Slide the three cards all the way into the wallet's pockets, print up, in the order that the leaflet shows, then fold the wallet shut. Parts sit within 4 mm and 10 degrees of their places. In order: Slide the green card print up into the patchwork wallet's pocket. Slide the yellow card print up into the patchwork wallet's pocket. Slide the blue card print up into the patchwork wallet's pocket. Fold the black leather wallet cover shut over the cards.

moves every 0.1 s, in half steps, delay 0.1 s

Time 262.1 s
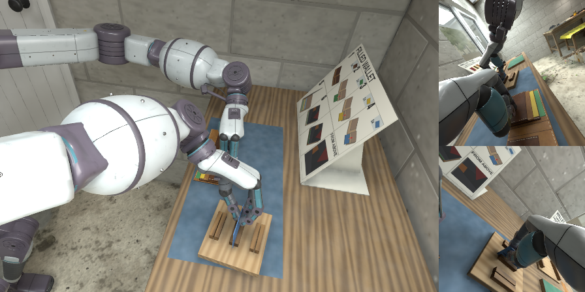C543 R519641346511594469594480473000t522551653i529566655m506567654e430550280 L512651396496594466499534594000t530447600i526441653m508446594e417605485

R498480501 Li498497501
R500480500
R500480500e496484501
R500480500
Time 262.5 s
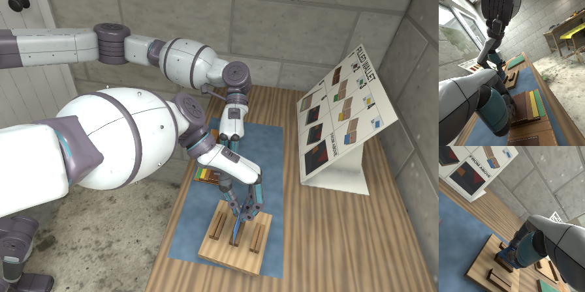C543 R519637346511594469594480473000t522551653i529566655m506567654e429548279 L512651396496594466499534594000t530446600i525439654m508446594e417605485

R501482502 Li499500500
R500490500 Li500502499
hold
Li500502499
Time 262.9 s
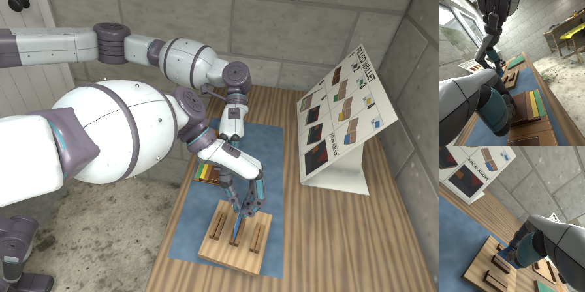C543 R519634346511594469594480473000t522551653i529566655m506567654e429546279 L512651396496594466499534594000t530445600i526439654m508446594e417604485

hold
Li499498501
Li499498501
R498496501503502500500 Li499500500
R496490501504506499500 Li500504499
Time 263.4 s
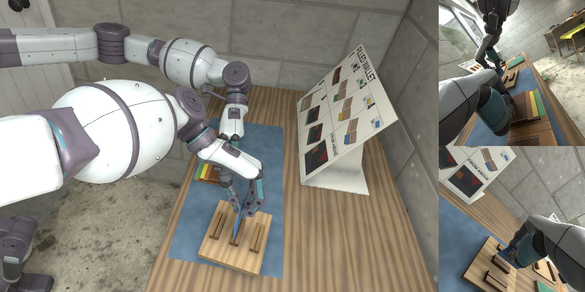C543 R519634347511595469594480472000t522551653i529566655m506567654e429546279 L512651396496594466499534594000t530445600i525437655m508446594e417604485

R490484501506510498500 Li501505498
R484480506510516496500 Li501505498
R480480510514522495500 Li501505498
R476482515517526495500 Li500501500
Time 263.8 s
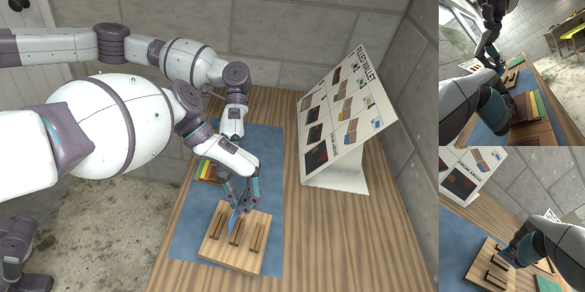C543 R516630348511596475590480461000t522551653i529566655m506567654e428545278 L512650396496594466499534594000t530445600i526442653m508446594e417604485

R475486517519528497500
R473488518519530497500 Li500501499
R472490519519530494500 Li500502499
R473492521519530494500 Li500503499
